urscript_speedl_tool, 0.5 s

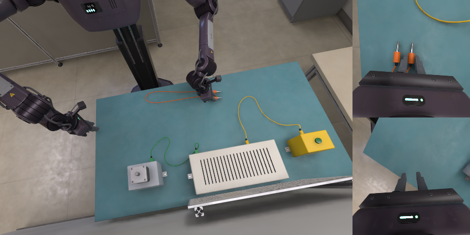R -447 730 263, 17 97 19, 76 0 -65, 27. L 132 855 456, 50 87 1, 2 0 -100, 18. Base. Camera 873, -8 92 37, 100 9 0

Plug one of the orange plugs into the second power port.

speedl(in_tool([0.000, 0.001, 0.000, 0.00, 0.00, 0.00]), a=5) # right
rq_move(193) # right
speedl(in_tool([0.021, 0.005, -0.041, -0.01, 0.00, 0.02]), a=5) # left
rq_move(234) # left
set_base([0.000, 0.000, 0.000])
